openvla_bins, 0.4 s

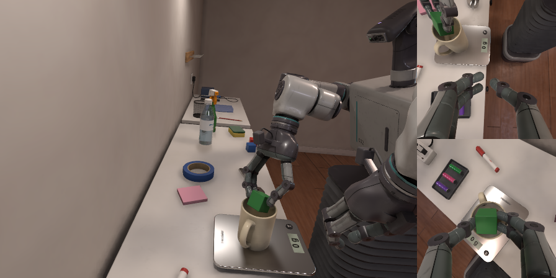R 119 125 543, -31 95 -2, -64 -19 75, 31, tips 0 -24 145, 12 25 146, -12 24 146. L 226 157 399, -5 70 71, 100 8 -1, 10, tips 0 14 146, 12 -12 146, -12 -13 147. Camera 446, 8 -93 -37

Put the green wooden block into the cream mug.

128 128 128 128 128 128 33 128 128 128 128 128 128 128 128 128 128 128 128 128 128 128 21 128 128 128 128 128 128 128 128 128
